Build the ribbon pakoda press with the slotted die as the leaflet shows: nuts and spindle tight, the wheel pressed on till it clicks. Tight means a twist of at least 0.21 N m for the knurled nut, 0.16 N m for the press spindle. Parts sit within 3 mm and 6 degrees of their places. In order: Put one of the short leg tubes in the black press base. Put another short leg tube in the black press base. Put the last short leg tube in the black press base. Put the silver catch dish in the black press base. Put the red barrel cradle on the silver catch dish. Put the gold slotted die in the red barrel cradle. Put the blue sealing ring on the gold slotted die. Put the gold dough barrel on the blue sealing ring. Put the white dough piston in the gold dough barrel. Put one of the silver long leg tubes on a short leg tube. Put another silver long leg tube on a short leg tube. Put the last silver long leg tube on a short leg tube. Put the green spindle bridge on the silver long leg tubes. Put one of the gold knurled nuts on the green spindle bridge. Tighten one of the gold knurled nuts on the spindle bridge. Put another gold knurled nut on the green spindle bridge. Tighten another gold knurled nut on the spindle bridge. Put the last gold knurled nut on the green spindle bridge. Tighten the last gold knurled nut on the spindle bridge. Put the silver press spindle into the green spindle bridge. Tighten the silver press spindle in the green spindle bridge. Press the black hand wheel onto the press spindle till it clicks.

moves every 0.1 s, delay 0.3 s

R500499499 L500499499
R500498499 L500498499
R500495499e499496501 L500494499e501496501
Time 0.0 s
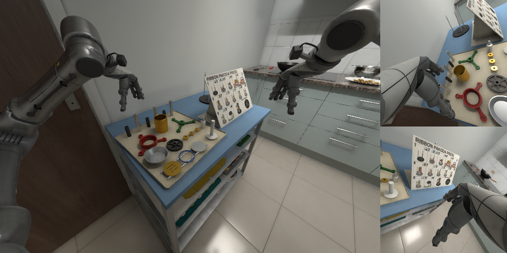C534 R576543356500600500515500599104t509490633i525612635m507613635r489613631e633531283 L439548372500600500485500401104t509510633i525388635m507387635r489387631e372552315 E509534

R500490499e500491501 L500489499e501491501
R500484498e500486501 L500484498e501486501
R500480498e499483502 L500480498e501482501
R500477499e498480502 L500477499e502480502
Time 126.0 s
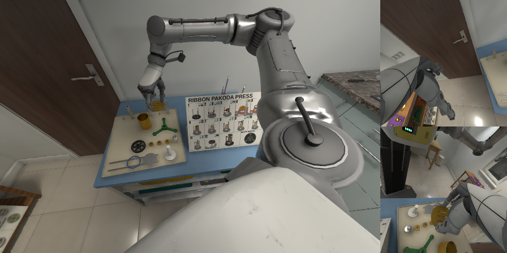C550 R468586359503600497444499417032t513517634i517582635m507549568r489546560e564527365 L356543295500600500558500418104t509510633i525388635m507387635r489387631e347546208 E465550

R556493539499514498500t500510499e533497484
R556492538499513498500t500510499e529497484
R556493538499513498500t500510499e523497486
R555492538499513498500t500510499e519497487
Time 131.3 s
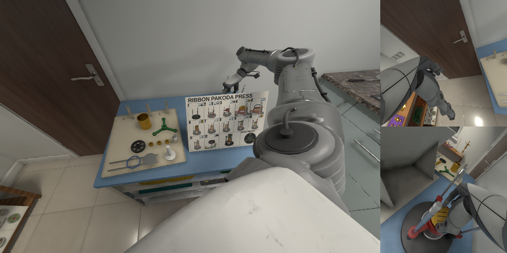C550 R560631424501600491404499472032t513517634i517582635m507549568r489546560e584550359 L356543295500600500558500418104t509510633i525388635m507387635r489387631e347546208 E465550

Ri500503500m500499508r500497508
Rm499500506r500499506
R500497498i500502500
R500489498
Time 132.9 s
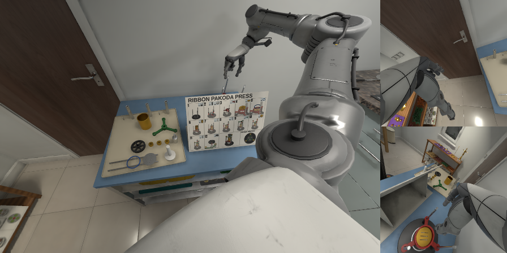C550 R549587416502600491405500469036t513515634i516587635m506547580r489543571e596526348 L356543295500600500558500418104t509510633i525388635m507387635r489387631e347546208 E465550

R446499459499495501500e495496503
R447499459499495501500e491496506
R447499459499494500500
R447500459498494500500
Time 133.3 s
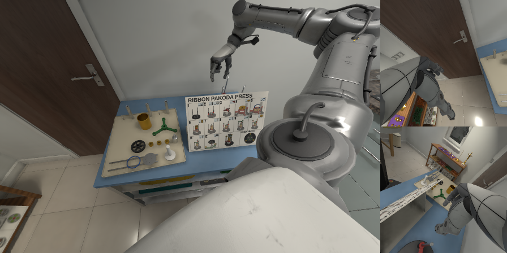C550 R528584399504599490407500463036t513515634i516587635m506547580r489543571e597523347 L356543296500600500558500418104t509510633i525388635m507387635r489387631e347546208 E465550

R447500459498494501500
R447500459498494501500e475502517
R447500459499493500500
R447499459499493500500
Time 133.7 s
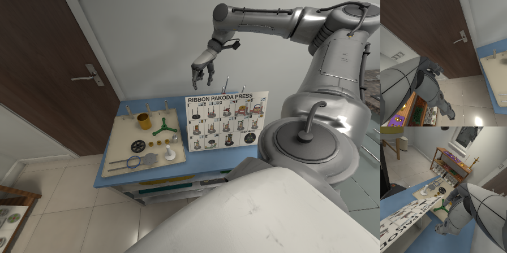C550 R506584382506599489411501455036t513515634i516587635m506547580r489543571e591524351 L356543296500600500558500418104t509510633i525388635m507387635r489387631e347546208 E465550

R447499458499494501500
R447500459499494501500e459502519
R447500459499494501500e452502519
R447499459499494500500e449503517
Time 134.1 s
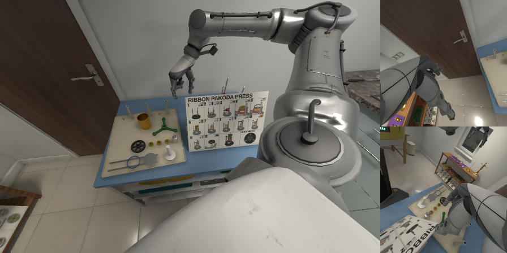C550 R483584365509599489415501447036t513515634i516587635m506547580r489543571e578525359 L356543296500600500558500418104t509510633i525388635m507387635r489387631e347546208 E465550

R448500459499495500500e447502514
R447500459499495501500e444502511
R447500459499495501500e441503508
R448503459499495500500e440506505
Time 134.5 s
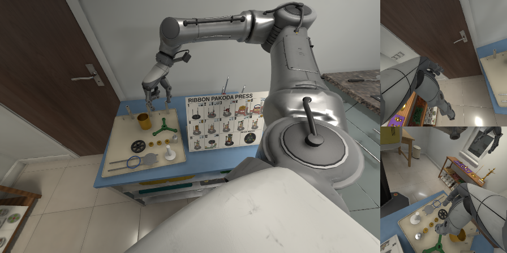C550 R461584348511599488421501439036t513515634i516587635m506547580r489543571e558524366 L356543295500600500558500418104t509510633i525388635m507387635r489387631e347546208 E465550

R449507460499496501500e440507501
R453520464499497501500e443511498
R460534469500497501500
R475549479500498501500
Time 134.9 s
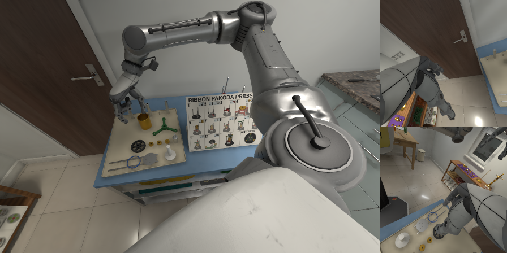C550 R439585331513598488425501433036t513515634i516587635m506547580r489543571e533525368 L356543295500600500558500418104t509510633i525388635m507387635r489387631e348546208 E465550

R489560490499499501500e479536500
R498566497e489540501
R501566500500500502500e491541500 Le500500503
R502565499e492539498
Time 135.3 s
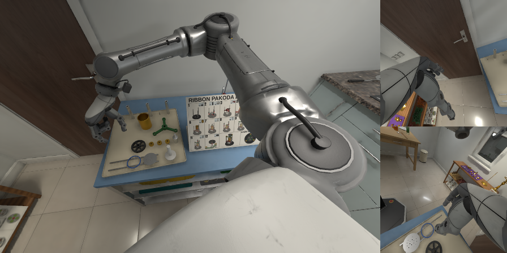C550 R425601320514598488428501431036t513515634i516587635m506547580r489543571e517535367 L357543295500600500558500418104t509510633i525388635m507387635r489387631e348546209 E465550

R501563499
R500551500501500501500
R502543500
R503531500
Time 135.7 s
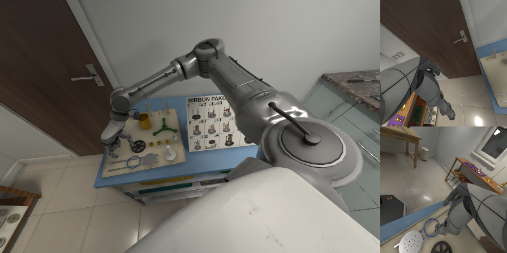C550 R424628320513598487428500430036t513515634i516587635m506547580r489543571e513551366 L357542295500600500558500418104t509510633i525388635m507387635r489387631e348546208 E465550

R502521500
R501510500
hold
hold
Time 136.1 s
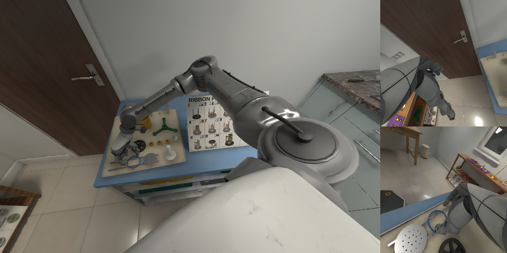C550 R424645320513598488429500430036t513515634i516587635m506547580r489543571e512561365 L357543295500600500558500418104t509510633i525388635m507387635r489387631e348546208 E465550

hold
hold
hold
R502499500
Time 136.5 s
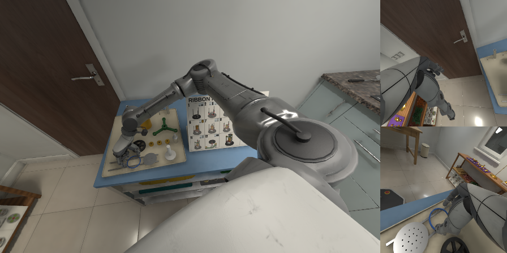C550 R424647320512598488428500430036t513515634i516587635m506547580r489543571e512562365 L357543295500600500558500418104t509510633i525388635m507387635r489387631e348546208 E465550

R503500501
hold
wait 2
R501502499
R501506498e496503498
